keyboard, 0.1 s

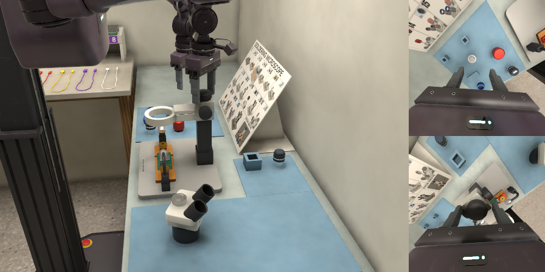R -5 417 979, 0 100 -2, -52 -2 -86, 71. L -70 502 1285, 0 100 0, -61 0 -80, 60. Base. Camera 655, 0 49 87, 100 1 0

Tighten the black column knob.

R> q6
